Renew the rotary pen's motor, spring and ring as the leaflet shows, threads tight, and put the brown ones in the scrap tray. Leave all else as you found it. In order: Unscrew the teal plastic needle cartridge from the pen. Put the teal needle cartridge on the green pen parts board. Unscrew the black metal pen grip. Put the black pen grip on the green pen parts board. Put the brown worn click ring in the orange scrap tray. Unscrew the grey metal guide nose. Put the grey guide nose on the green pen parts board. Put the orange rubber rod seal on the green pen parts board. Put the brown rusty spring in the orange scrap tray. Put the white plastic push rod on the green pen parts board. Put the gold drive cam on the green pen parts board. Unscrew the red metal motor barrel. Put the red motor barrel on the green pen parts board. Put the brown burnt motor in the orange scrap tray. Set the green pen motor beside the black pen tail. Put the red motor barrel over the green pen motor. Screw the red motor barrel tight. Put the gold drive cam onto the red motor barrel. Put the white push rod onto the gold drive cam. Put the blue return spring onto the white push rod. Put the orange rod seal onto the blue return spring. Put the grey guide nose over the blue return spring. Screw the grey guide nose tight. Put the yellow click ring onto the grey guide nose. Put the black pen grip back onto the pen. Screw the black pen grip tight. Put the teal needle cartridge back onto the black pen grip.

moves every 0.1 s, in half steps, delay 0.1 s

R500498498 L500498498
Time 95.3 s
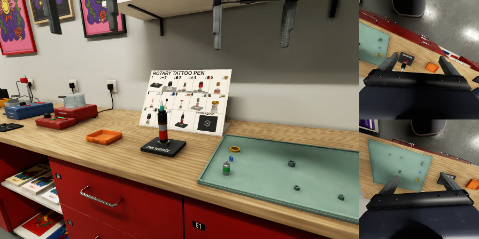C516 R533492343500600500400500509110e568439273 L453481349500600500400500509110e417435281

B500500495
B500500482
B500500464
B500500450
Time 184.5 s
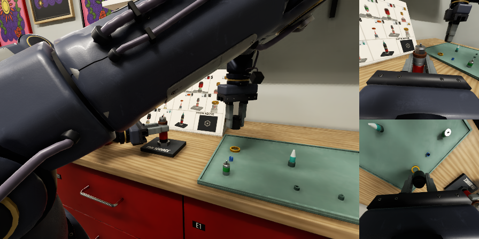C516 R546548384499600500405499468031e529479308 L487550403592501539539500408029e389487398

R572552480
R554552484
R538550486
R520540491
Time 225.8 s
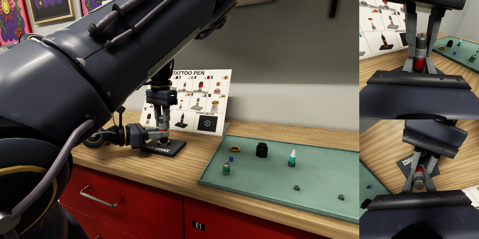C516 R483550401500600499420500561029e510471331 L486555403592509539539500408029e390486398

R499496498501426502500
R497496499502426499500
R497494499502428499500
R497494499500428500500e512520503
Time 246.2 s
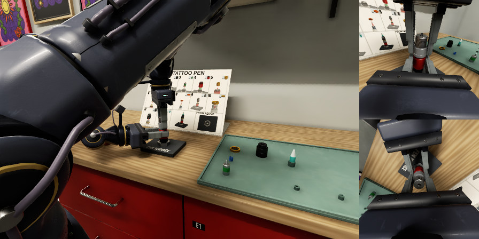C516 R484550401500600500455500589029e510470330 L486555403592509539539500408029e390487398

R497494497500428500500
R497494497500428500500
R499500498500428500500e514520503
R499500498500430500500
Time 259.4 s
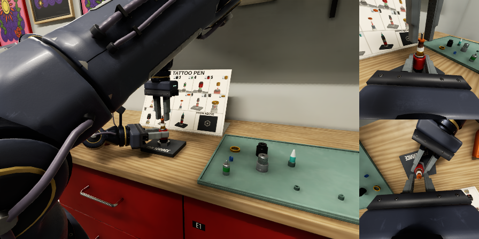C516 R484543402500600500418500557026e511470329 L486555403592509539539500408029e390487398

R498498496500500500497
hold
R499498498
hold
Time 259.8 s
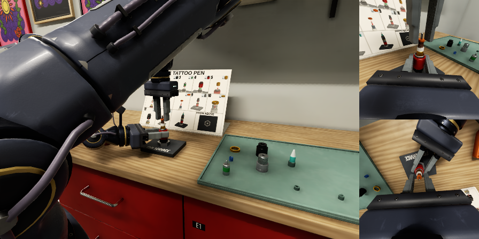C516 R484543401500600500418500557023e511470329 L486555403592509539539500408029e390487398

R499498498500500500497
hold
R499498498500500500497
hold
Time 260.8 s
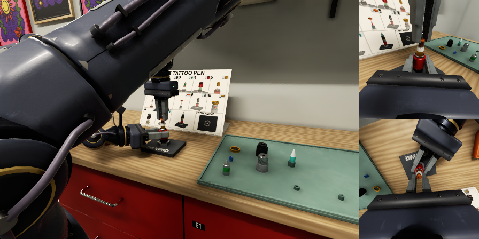C516 R484543401500600500418500557013e511470329 L486555403592509539539500408029e390487398

hold
R499498498
R499494498
R499490498
R497486499
R497486499
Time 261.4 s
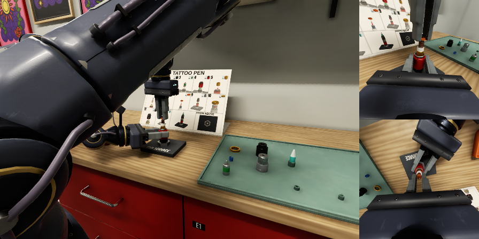C516 R484542401500600500418500557013e510469329 L486555403592509539539500408029e390487398

R499486498
R499486498
R497484499
R497488499
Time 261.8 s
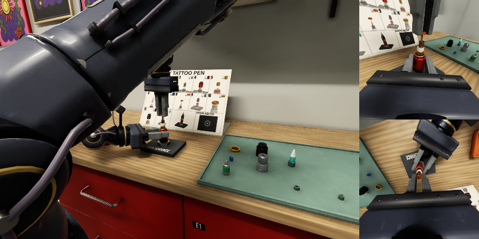C516 R484539401500600500418500557013e510468328 L486555403592509539539500408029e390487398

R499492498
hold
hold
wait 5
R504488494500498500500
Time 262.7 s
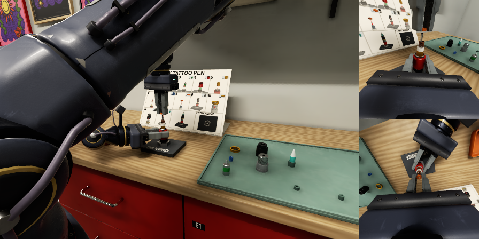C516 R484538401500600500418500557013e510468328 L486555403592509539539500408029e390487398

R511476489
R524470479500496500500e512492477
R536470467
R554472453500498500500
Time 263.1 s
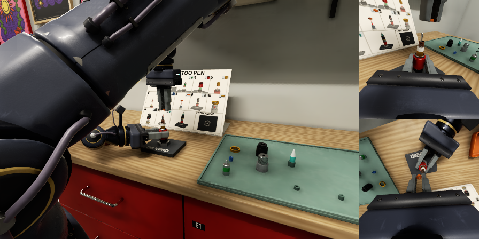C516 R489533397500600500417500555013e512465323 L486555403592509539539500408029e390487398

R564476445500496500500
R567480443e525486440
R566486446500498500500
R568492445500498500500
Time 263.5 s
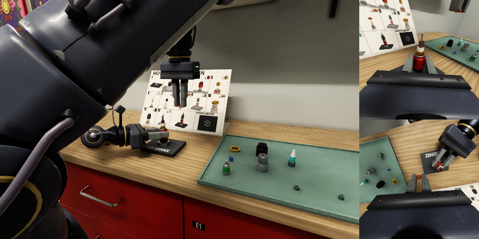C516 R503529386500600500415500553013e517461309 L486555403592509539539500408029e390487398

R569494443499496498500
R573496441499496498500e513492443
R571498442
R571500442500498500500
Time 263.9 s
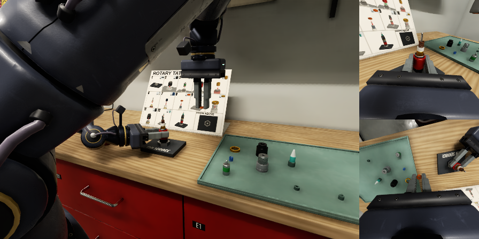C516 R519528374500600500414500551013e519458296 L486555403592509539539500408029e390487398

R572502439500496500500
R572506439e507500454
R570508440498496501500
R571512442
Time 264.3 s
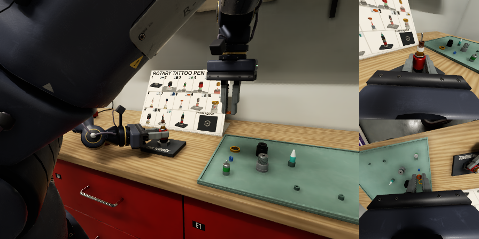C516 R535530361499600500413499549013e520458285 L486555403592509539539500408029e390487398

R572516444499498498500
R569520443499498498500e510510467
R564522445499496498500
R565530444
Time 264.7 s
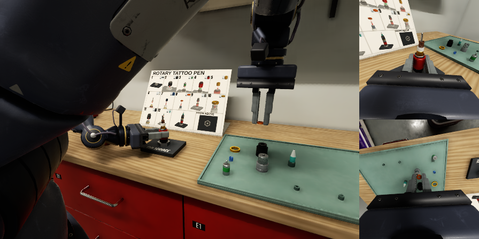C516 R550534349500600500412500547013e521459278 L486555403592510539539500408029e390487398

R564534447500498500500
R560540451500496500500
R557548454e523532482
R550558459501498497500
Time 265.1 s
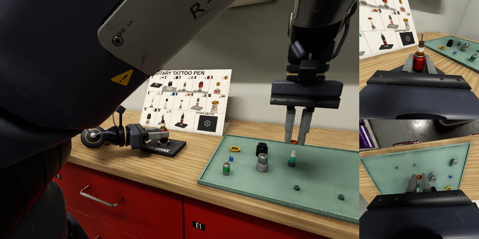C516 R563543339500600500411500545013e525464274 L486555403592510539539500408029e390487398

R543566462500498500500
R529564475500496500500
R516558487
R508546492499496498500
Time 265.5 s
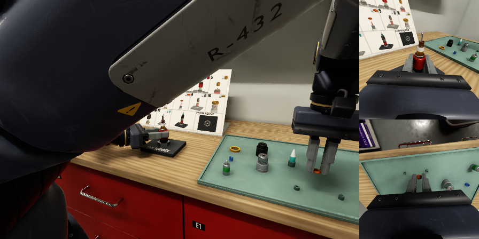C516 R571557333499600500410499543013e529471272 L486555403592510539539500408029e390487398

R503530497
R497514499
hold
R497498499
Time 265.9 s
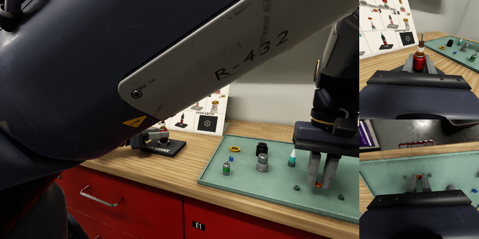C516 R571562333500600499409500542013e531473273 L486555403592510539539500408029e390487398

hold
hold
R504496498e505510496
R511496495502498499500
R518498492
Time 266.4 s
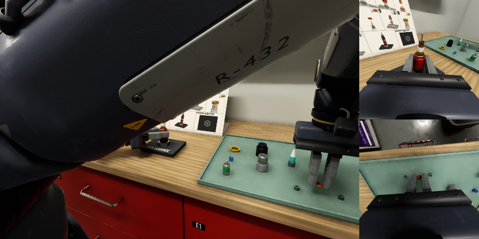C516 R572561333500600500409500541013e531474272 L486555403592510539539500408029e390487398

R524500494
R526502494
R528504490
R527506491
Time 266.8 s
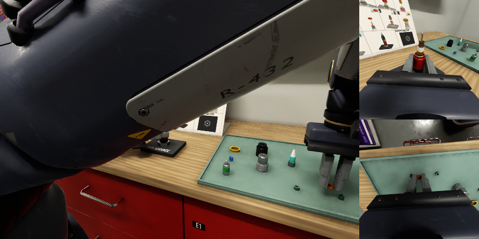C516 R578562331500600500409500541013e533477272 L486555403592510539539500408029e390487398

R523508493
R516508496
R509510496
hold
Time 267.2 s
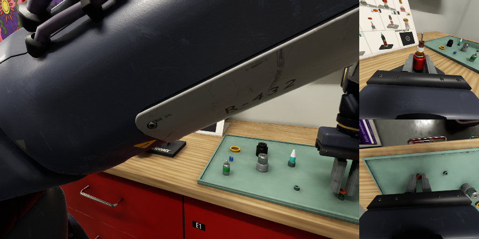C516 R583565330500600500409500541013e534480273 L486555403592510539539500408029e390487398

hold
hold
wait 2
R498496501
hold
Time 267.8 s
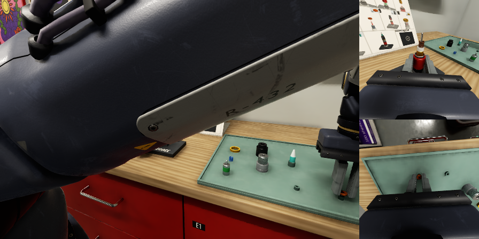C516 R583565330500600500409500541013e534480273 L486555403592510539539500408029e390487398

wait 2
R498498501
R500500500
R500500500
hold
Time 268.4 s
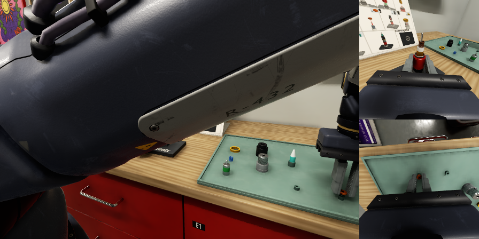C516 R583565331500600500409500541013e535480274 L486555403592510539539500408029e390487398

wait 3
R497498499
R497500499
hold
R497500499
R497502499
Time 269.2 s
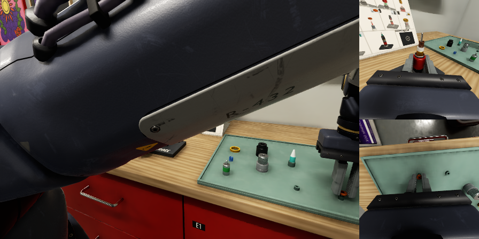C516 R583565331500600500409500541013e535481274 L486555403592510539539500408029e390487398

R497504499
R497502499
R497502499
hold
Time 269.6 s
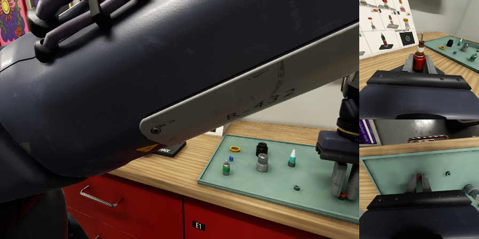C516 R583566331500600500409500541013e535481274 L486555403592510539539500408029e390487398

hold
hold
hold
R497498499500500500511
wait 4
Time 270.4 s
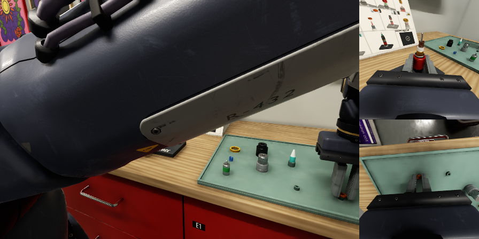C516 R583567331500600500409500541020e535481274 L486555403592510539539500408029e390487398

hold
R497496499
R497482499
R498468501
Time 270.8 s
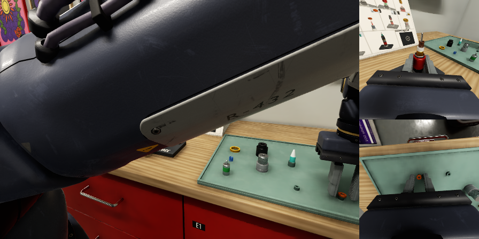C516 R583566331500600500409500541024e535480274 L486555403592510539539500408029e390487398

R498462501
R497466499
R497478499
hold
